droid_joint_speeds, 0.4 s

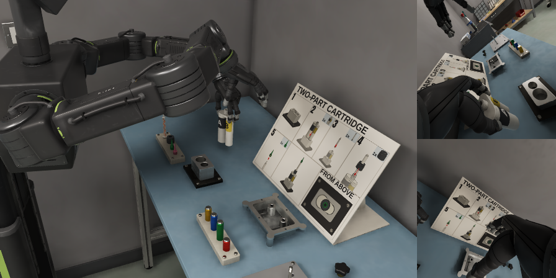R joints 111 14 -97 93 -106 81 -98, 543 39 307, 0 0 -100, 100 0 0, 81, tips 13 -10 103, 18 89 104, 3 89 105, -11 90 102, -24 88 86. L joints 74 61 -74 100 99 -59 -27, 526 222 175, 1 0 -100, -49 87 0, 51, tips 13 -6 104, 21 -67 105, 4 -71 106, -8 -35 47, -18 -35 43. Torso joints 741. Camera 329 -943 772, 11 86 -50, 99 -12 0

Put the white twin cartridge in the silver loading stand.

[0.00, 0.00, 0.00, 0.00, 0.00, 0.00, 0.00, 0.00, 0.000, 0.000, 0.000, 0.000, 0.000, 0.000, 0.000, 0.000, 0.000, 0.000, 0.000, 0.000, 0.000, 0.000, 0.000, -0.04, 0.04, 0.02, 0.39, -0.02, -0.01, 0.03, 0.56, 0.000, 0.000, 0.000, 0.000, 0.000, 0.000, 0.000, 0.000, 0.000, 0.000, 0.000, 0.000, 0.000, 0.000, 0.000, 0.000]
